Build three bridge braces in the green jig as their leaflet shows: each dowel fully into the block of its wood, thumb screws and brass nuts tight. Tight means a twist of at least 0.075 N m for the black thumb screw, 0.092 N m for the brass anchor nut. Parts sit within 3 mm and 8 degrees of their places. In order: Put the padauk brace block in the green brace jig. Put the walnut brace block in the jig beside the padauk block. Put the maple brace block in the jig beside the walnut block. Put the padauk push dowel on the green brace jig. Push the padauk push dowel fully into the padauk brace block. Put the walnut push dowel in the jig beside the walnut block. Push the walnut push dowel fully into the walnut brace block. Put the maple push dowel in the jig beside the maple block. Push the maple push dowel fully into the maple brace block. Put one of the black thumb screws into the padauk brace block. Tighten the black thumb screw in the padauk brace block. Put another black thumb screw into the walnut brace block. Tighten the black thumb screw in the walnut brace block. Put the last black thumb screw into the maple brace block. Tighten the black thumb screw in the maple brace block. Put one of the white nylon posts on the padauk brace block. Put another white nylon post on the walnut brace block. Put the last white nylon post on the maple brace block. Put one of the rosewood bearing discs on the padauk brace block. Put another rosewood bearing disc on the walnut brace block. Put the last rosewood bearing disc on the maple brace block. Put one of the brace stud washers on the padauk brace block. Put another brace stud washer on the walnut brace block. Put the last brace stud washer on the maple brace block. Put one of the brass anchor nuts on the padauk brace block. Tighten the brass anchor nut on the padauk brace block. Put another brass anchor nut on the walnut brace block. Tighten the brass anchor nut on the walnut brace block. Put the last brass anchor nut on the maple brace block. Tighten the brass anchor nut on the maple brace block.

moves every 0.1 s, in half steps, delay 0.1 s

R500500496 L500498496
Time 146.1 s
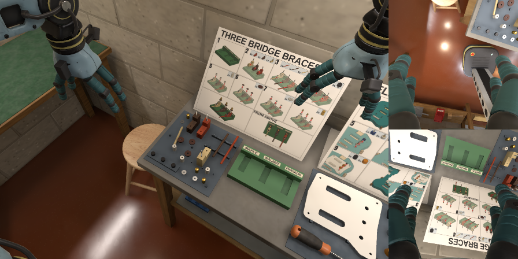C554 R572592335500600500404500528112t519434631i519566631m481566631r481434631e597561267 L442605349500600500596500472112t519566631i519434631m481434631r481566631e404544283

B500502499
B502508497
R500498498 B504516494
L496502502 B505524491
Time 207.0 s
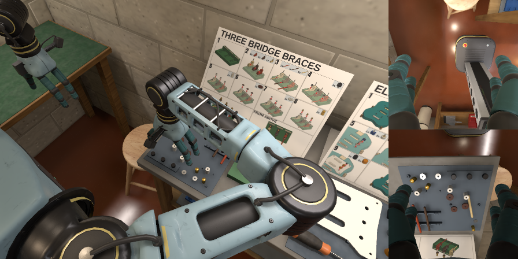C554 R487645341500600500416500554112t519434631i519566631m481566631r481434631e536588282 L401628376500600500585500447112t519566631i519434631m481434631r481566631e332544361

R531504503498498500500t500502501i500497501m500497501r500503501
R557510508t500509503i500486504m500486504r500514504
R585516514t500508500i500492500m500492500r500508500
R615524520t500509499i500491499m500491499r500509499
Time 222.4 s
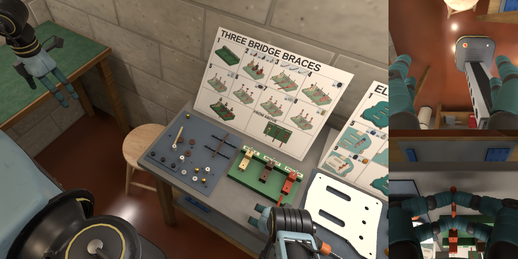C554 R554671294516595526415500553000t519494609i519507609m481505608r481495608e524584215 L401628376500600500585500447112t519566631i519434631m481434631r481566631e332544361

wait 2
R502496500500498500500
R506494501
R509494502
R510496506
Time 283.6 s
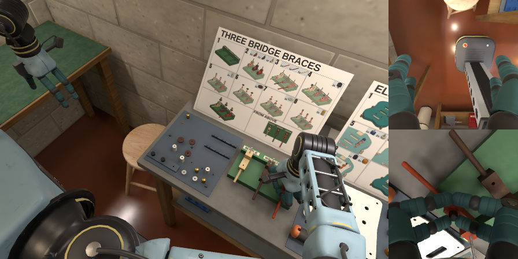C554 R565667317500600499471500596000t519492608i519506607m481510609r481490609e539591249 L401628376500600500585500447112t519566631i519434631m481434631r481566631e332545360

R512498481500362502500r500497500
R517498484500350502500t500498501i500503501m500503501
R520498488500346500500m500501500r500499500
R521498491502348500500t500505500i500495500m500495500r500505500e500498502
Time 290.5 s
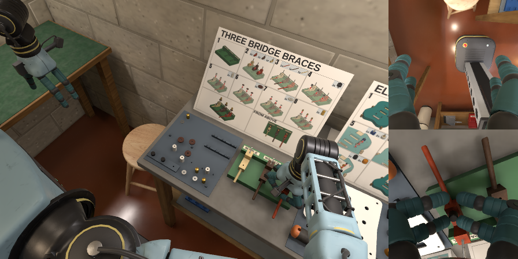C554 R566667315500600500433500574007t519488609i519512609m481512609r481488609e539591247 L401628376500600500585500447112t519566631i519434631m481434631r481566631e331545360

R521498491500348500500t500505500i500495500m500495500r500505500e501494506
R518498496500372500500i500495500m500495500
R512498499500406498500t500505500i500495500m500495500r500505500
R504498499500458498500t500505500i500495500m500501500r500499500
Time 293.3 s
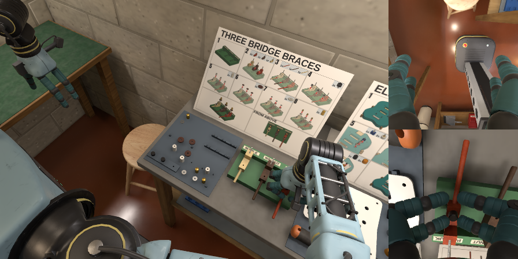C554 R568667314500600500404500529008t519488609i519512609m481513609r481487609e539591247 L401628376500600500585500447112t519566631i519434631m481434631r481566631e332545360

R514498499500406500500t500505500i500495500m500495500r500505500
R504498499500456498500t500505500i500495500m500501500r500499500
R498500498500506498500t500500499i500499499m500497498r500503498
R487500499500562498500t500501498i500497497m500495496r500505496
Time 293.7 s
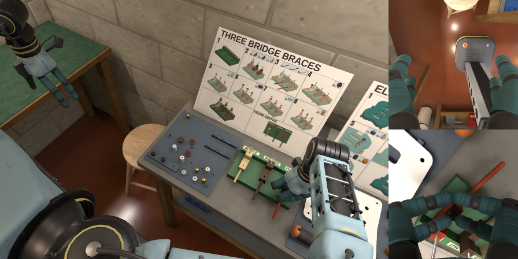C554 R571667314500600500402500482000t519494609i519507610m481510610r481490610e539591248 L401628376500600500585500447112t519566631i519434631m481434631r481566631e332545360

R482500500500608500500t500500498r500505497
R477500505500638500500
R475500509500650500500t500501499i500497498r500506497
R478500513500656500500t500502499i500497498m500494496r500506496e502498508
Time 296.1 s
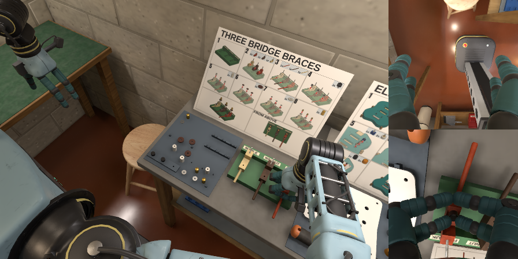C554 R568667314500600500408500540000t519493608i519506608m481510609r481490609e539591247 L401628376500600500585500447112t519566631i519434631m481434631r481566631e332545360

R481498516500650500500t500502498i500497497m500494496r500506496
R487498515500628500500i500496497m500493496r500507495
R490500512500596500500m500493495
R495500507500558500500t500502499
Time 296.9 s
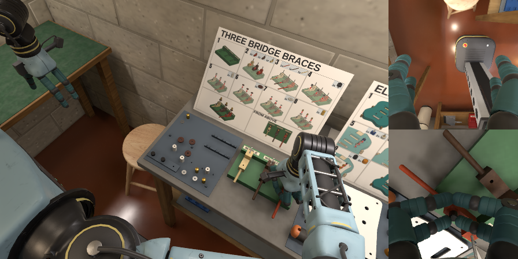C554 R565667318500600500482500598000t519494607i519506607m481510609r481490609e539591249 L401628376500600500585500447112t519566631i519434631m481434631r481566631e332544360

hold
R499500496500486500500t500501499i500497498m500494496
R501500494500466500500t500498501i500501500m500497498r500503498
R503500487500426500500t500495501i500505501m500501499r500499499
R507500484500388500500t500495502i500507502m500503500r500498500
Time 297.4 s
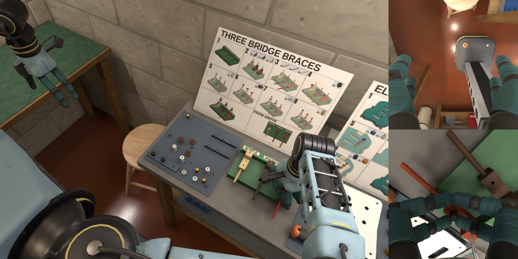C554 R565667317500600500475500597000t519493608i519506607m481510609r481490609e539591249 L401628376500600500585500447112t519566631i519434631m481434631r481566631e332544360

R512498481500362500500t500496501r500497500
R517498484500350500500e499496494
R520498488500346500500e500496500
R521498491500348500500t500505500i500495500m500495500r500505500e501498504
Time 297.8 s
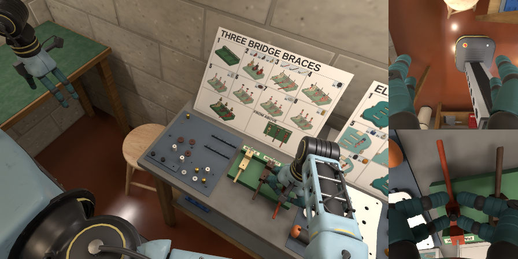C554 R567667315500600500419500559008t519488609i519512609m481512609r481488609e539591247 L401628376500600500585500447112t519566631i519434631m481434631r481566631e332544360

R518498496500372500500m500495500r500505500e501498506
R512498499500406500500t500505500i500495500m500495500r500505500
R504498499500456500500t500505500i500495500m500501500r500499500
R498500498500506500500t500501499i500499499m500498498r500503498
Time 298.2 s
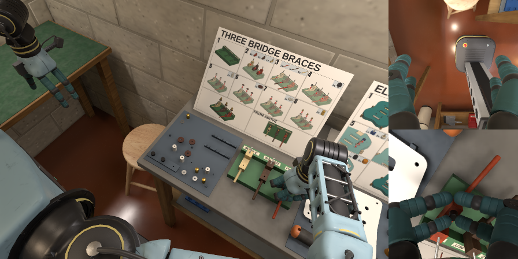C554 R570667314500600500401500488000t519492609i519508609m481510610r481490610e539591247 L401628376500600500585500447112t519566631i519434631m481434631r481566631e332545360

R487500499500562500500t500501498i500497497m500496497r500505497
R482500500500608500500r500505497
R476500503500638500500m500495497
R475500509500650500500m500494496r500506496
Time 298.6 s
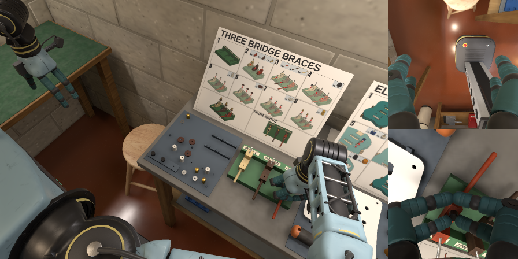C554 R569667314500600500400500509000t519493608i519507608m481510609r481490609e539591247 L401628376500600500585500447112t519566631i519434631m481434631r481566631e332545360

R478500513500656500500t500502498i500497497e502500508
R481500516500652500500i500496497m500493495r500507495e503498514
R487500515500628500500i500496497
R490500512500594500500
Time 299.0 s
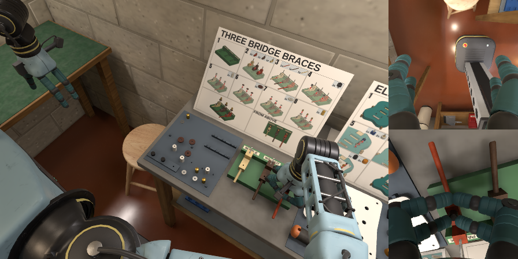C554 R566667316500600500442500581000t519494607i519506607m481510609r481490609e539591247 L401628376500600500585500447112t519566631i519434631m481434631r481566631e332545360

R495500505500542502500t500500499i500499498m500495496r500505496
R498500498500494502500t500496501i500503501m500499499r500501499
R504500489500436500500t500494502i500506502m500502500r500498500
R509500484500392500500i500506502m500503500r500497500
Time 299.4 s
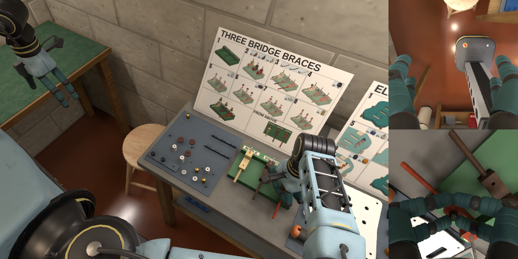C554 R565667317500600500474500596000t519492607i519507607m481510609r481490609e539591248 L401628376500600500585500447112t519566631i519434631m481434631r481566631e332545360

R512498481500362500500
R517498482500350500500
R519498486500346500500e500498498
R521498491500348500500t500505500i500495500m500495500r500505500e501494506
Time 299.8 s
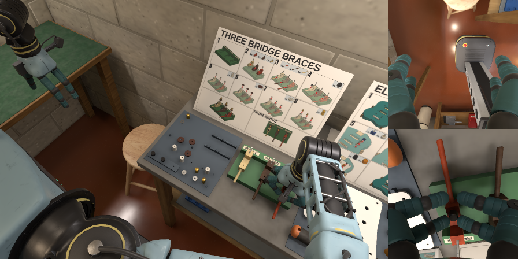C554 R567668315499600500419500558008t519488609i519512609m481513609r481487609e539591247 L401628376500600500585500447112t519566631i519434631m481434631r481566631e332545360

R518498496500372498500m500495500r500505500
R512500499500406498500t500505500i500495500m500495500r500505500
R504498499500456500500t500505500i500495500m500501500r500499500
R498500498500506500500t500501499i500499499m500498498r500502498
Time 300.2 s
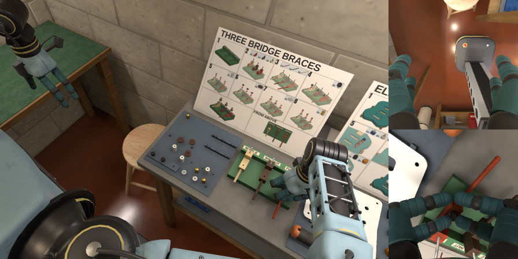C554 R570667314500600500401500488000t519492609i519508609m481510610r481490610e539591248 L401628376500600500585500447112t519566631i519434631m481434631r481566631e332544360

R487500499500564500500t500501498i500497497m500496497r500505497
R480500500500610500500
R477500505500638500500m500495497r500505497
R477500509500650500500
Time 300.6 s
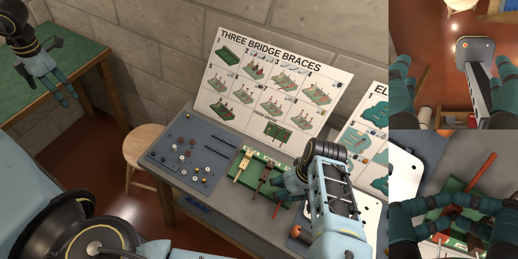C554 R569667314500600500400500510000t519493608i519507608m481510609r481490609e539591247 L401628376500600500585500447112t519566631i519434631m481434631r481566631e332544360

R478500513500654500500t500502498i500497497m500494496r500506496
R481500516500650500500i500496497m500493495e503500512
R487500515500628500500i500496497r500507495e503496514
R490500512500596500500
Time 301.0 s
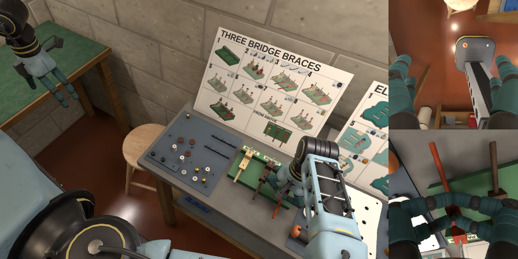C554 R566667316500600500442500581000t519494608i519506607m481510609r481490609e539592247 L401628376500600500585500447112t519566631i519434631m481434631r481566631e332544360

R493500508500558500500
hold
hold
hold
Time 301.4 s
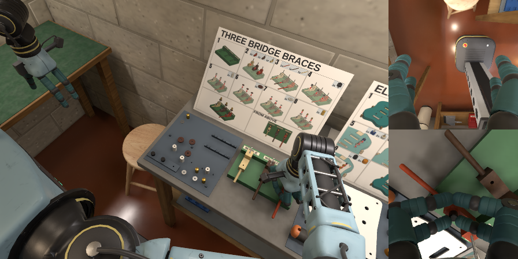C554 R565667318500600500481500598000t519494607i519506607m481510609r481490609e539591249 L401628376500600500585500447112t519566631i519434631m481434631r481566631e332544360

hold
hold
R499500496500486502500i500497498m500494496r500506496
R501500494500466502500t500498500i500501500m500497498r500503498
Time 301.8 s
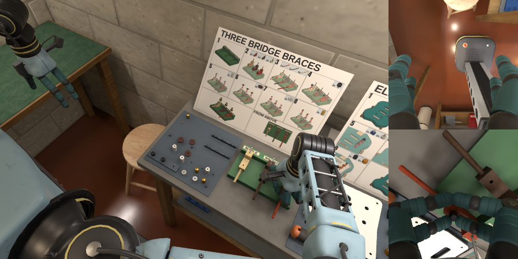C554 R565667318500600500481500598000t519494607i519506607m481510609r481490609e539591249 L401628376500600500585500447112t519566631i519434631m481434631r481566631e332545360

R503500487500426500500t500495501i500505501m500501499r500499499
R508500482500388500500t500494502i500507502m500503500r500497500
R512498481500360500500t500496501
R517498484500350500500i500503501
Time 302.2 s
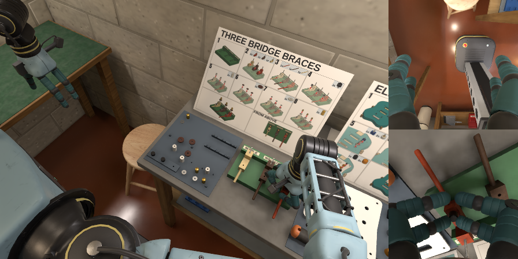C554 R566668316500600500441500581006t519489609i519511608m481511609r481489609e539591248 L401628376500600500585500447112t519566631i519434631m481434631r481566631e332545360

R520498488500346500500
R521498491500348500500t500505500i500495500m500495500r500505500e501496504
R518498496500372498500m500495500r500505500
R514498499502406498500t500505500i500495500m500495500r500505500
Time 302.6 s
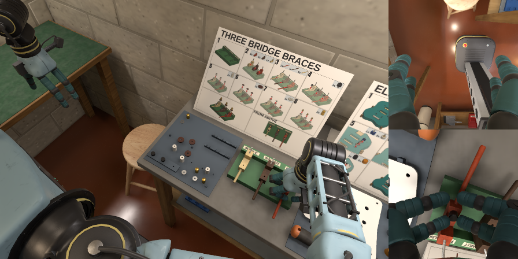C554 R570668314499600500400499509004t519490609i519510609m481511609r481489609e539591247 L401628376500600500585500447112t519566631i519434631m481434631r481566631e332545360

R504500499500456500500t500505500i500495500m500501500r500500499
R498500498500506500500t500500499i500499499m500498498r500502498
R487500499500564500500t500501498i500497497m500495496r500505496
R480500500500610500500m500495497r500505497
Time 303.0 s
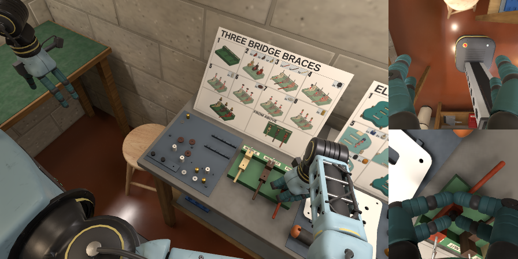C554 R570667314500600500401500487000t519493609i519507609m481510609r481490609e539591248 L401628376500600500585500447112t519566631i519434631m481434631r481566631e332545360

R477500505500638500500
R475500509500650500500
R478500513500654500500i500497497m500494496r500506496e502500508
R481498516500650500500t500502499m500493496r500507496e503498512
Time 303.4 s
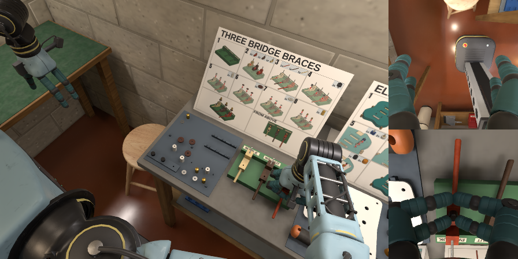C554 R567667315500600500419500558000t519493608i519506608m481510609r481490609e539591247 L401628376500600500585500447112t519566631i519434631m481434631r481566631e332545360

R487498515500628500500t500502498i500496497m500493495r500507495e503496514
R492500512500594500500
R495500505500544500500t500500499i500499498m500495496r500505496
R499500496500494500500t500497501i500503501m500499499r500501499
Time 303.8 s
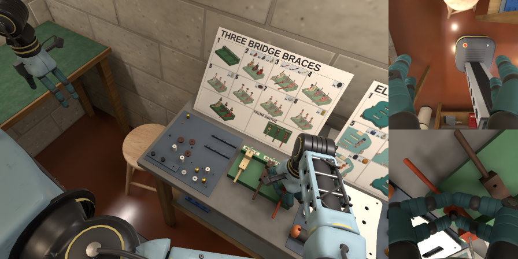C554 R565667317500600500473500596000t519494607i519506607m481510609r481490609e539591248 L401628376500600500585500447112t519566631i519434631m481434631r481566631e332545360

R504500489500436502500t500494502i500506502m500502500r500498500
R506500482500392502500i500506502m500503500r500497500
R512500481500362500500
R517498484500350500500
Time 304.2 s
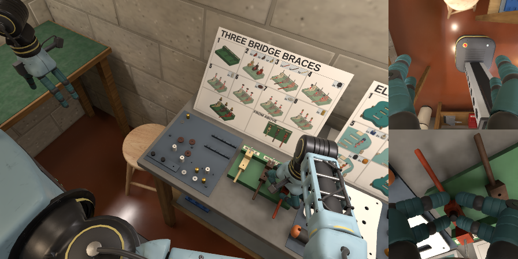C554 R566668316499600500441500581007t519488609i519511609m481512609r481488609e539591248 L401628376500600500585500447112t519566631i519434631m481434631r481566631e332545360

R520498488500346500500
R521498491500348500500t500505500i500495500m500495500r500505500e501496506
R518498496500372498500i500495500
R512498499502406498500t500505500i500495500m500495500r500505500
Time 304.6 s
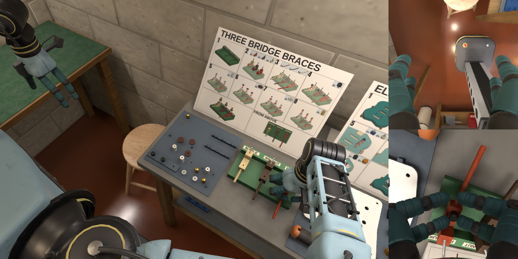C554 R570668314499600500400499509004t519490609i519510609m481511609r481489609e539591247 L401628376500600500585500447112t519566631i519434631m481434631r481566631e332545360

R504498499500456498500t500505500i500495500m500501500r500499500
R498500498500506500500t500501499i500499499m500498498r500502498
R487500499500564500500t500501498i500497497m500495496r500505496
R482500500500610500500r500505497
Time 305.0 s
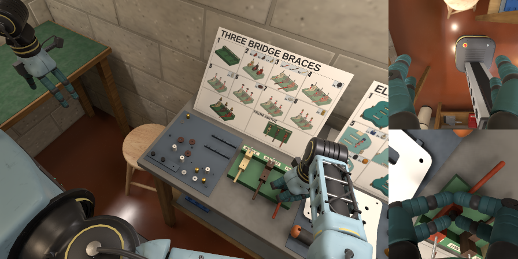C554 R570668314500600500401500487000t519494609i519507609m481510609r481490609e539591248 L401628376500600500585500447112t519566631i519434631m481434631r481566631e332544360

R476500503500638500500
R475500507500650500500r500505497
R478500513500654500500m500494496r500506496e501498506
R481500516500650500500t500502498i500496497r500507496e503498514
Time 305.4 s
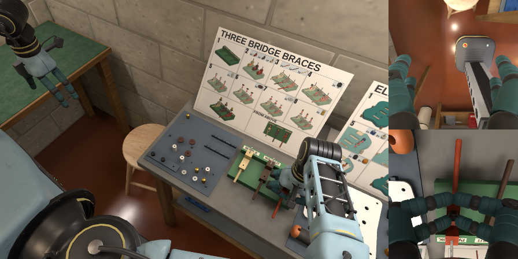C554 R567668315500600500419500558000t519493608i519506608m481510609r481490609e539591247 L401628376500600500585500447112t519566631i519434631m481434631r481566631e332544360

R487498515500628500500m500493495r500507495
R490498512500596502500i500496497
R495500507500558502500
hold
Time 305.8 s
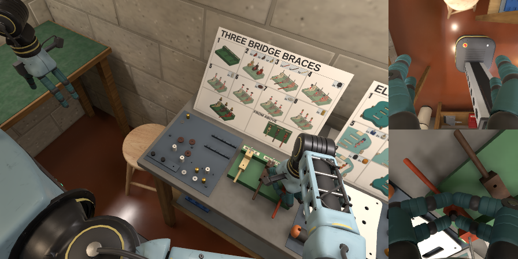C554 R565668317500600500474500597000t519494607i519506607m481510609r481490609e539591248 L401628376500600500585500447112t519566631i519434631m481434631r481566631e332545360

hold
hold
hold
hold
R497500497500486500500i500497498m500494496r500507496
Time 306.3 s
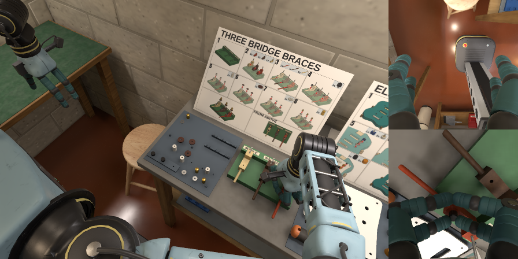C554 R565668318499600500482500598000t519494607i519506607m481510609r481490609e539591249 L401628376500600500585500447112t519566631i519434631m481434631r481566631e332545360

R499500494500466500500t500498501i500501500m500497498r500503498
R503500487500426500500t500495501i500505501m500501499r500499499
R508500482500388500500t500494502i500507502m500503500r500498500
R512498481500360500500t500496501r500497500
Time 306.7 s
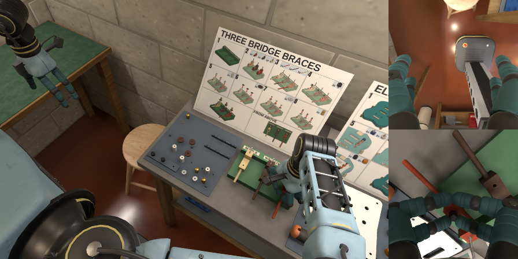C554 R565668317499600500465500594000t519492608i519507608m481510609r481490609e539591248 L401628376500600500585500447112t519566631i519434631m481434631r481566631e332545360

R517498482500350500500i500503501
R520498488500346500500r500499500e500494500
R521498491502350500500t500505500i500495500m500495500r500505500
R518498496502372500500m500495500r500505500
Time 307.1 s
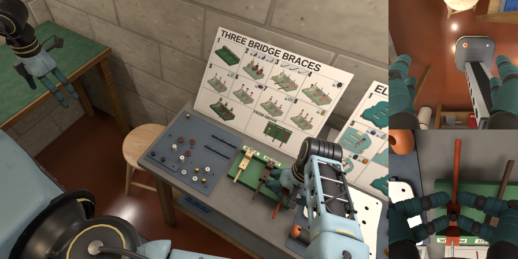C554 R568668314499600499408500539008t519488609i519512609m481512609r481487609e539591247 L401628376500600500585500447112t519566631i519434631m481434631r481566631e332545360

R512498499502406498500t500505500i500495500m500495500r500505500
R504498499500456498500t500505500i500495500m500501500r500499500
R498500498500506498500t500501499i500499499m500498498r500502498
R487500499500562500500t500501498i500497497m500496497r500505497
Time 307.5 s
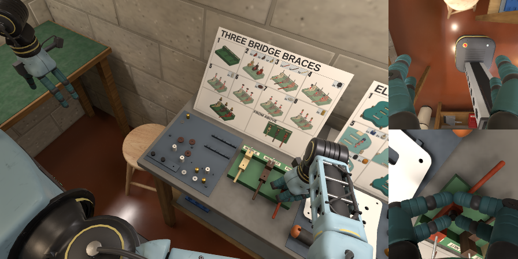C554 R571667314500600500402500482000t519493609i519507609m481510610r481490610e539591247 L401628376500600500585500447112t519566631i519434631m481434631r481566631e332544360

R482500500500608500500
R477500505500638500500m500495497r500505497
R475500509500650500500r500506496e500500502
R478500513500656500500t500502498i500497497m500494496e502498508
